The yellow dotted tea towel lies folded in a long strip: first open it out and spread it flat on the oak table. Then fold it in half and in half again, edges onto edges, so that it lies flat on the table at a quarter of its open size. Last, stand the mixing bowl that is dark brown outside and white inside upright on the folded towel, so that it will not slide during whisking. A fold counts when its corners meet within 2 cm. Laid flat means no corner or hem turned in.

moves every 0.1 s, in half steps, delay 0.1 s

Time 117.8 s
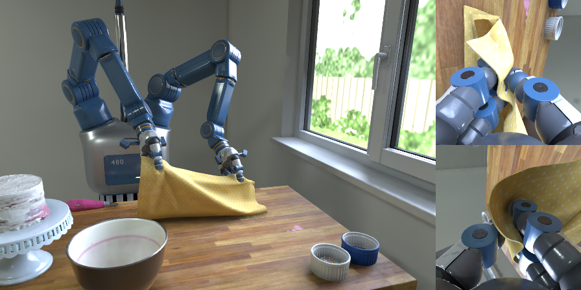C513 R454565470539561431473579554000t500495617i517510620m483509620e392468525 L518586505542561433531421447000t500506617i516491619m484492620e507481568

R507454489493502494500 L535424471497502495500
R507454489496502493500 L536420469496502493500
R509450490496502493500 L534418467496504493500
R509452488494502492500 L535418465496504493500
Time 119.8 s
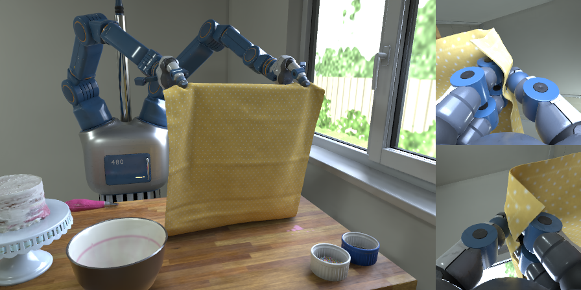C513 R477505439547521414511595530000t500495616i517510620m483509620e394465528 L556505460546530417493408463000t500506616i516491620m483492620e496465570

R513456444489504485500 L519458447493506488500
R513464445489504487500 L518466451493504488500
R509472451491502488500 L515472454493504488500
R507476454491502488500 L512478456493504488500
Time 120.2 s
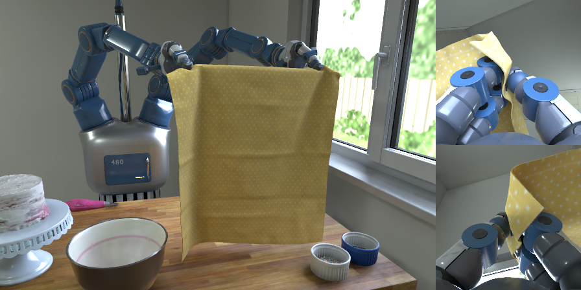C513 R481495427546510412522595522000t500495616i517510620m483509620e398474524 L560495448545522413483407468000t500506616i516491620m483492620e497473561

R505480460492504490500 L513482464494504490500
R506484466494504492500 L511486470496502493500
R506488473494502492500 L512490476496502493500
R503490478495502495500 L508494481
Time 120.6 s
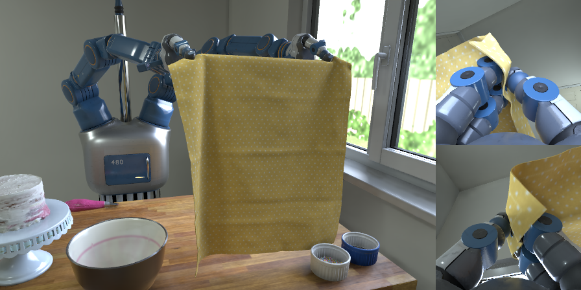C513 R483491419545502411529594517000t500495616i517510620m482509620e403484521 L562491439543515411476407472000t500506616i516491620m483492620e497483553

R499494485497502497500 L507498489497500497500
L503500497499500498500
hold
hold
